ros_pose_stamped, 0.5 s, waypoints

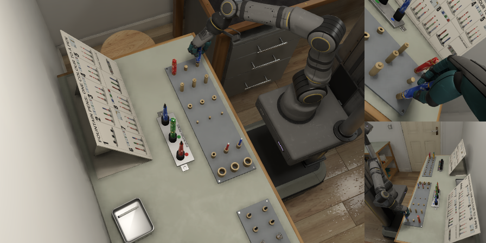R 361 -270 945, -1 -4 -100, 100 0 -1, 10, tips 12 27 104, 18 49 105, 3 51 105. Base. Camera 776 476 2148, -19 -39 -90, -92 38 3
pose: {position: {x: 0.3607, y: -0.2697, z: 0.9452}, orientation: {x: 0.705, y: 0.709, z: -0.016, w: 0.012}}
gripper: {position: 0.0104}
thumb: {thumb_x: 0.0124, thumb_y: 0.0268, thumb_z: 0.1043}
index: {index_x: 0.0176, index_y: 0.0490, index_z: 0.1047}
middle: {middle_x: 0.0032, middle_y: 0.0506, middle_z: 0.1053}
base: {forward: 0.0000, left: 0.0000, turn_left: 0.000}

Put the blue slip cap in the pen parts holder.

pose: {position: {x: 0.3627, y: -0.2698, z: 0.9332}, orientation: {x: 0.705, y: 0.709, z: -0.016, w: 0.012}}
gripper: {position: 0.0000}
thumb: {thumb_x: 0.0130, thumb_y: 0.0388, thumb_z: 0.1006}
index: {index_x: 0.0169, index_y: 0.0430, index_z: 0.1025}
middle: {middle_x: 0.0033, middle_y: 0.0454, middle_z: 0.1035}
base: {forward: 0.0001, left: 0.0005, turn_left: 0.001}
